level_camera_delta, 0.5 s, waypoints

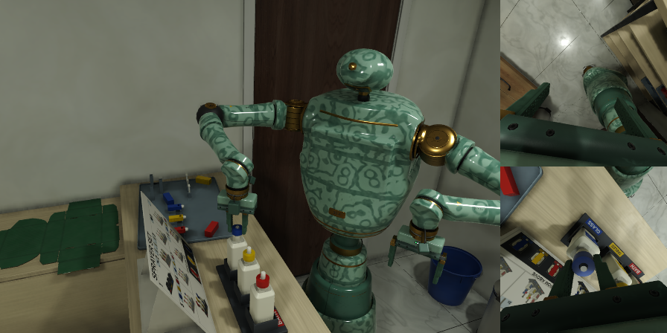R -29 663 961, 0 100 0, 97 0 -24, 34. L 468 703 827, 0 100 0, -82 0 58, 110. Base. Camera 1694, 1 42 91, 100 -1 0

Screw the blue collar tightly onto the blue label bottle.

R500505499500438500467 L500500500 B500500500
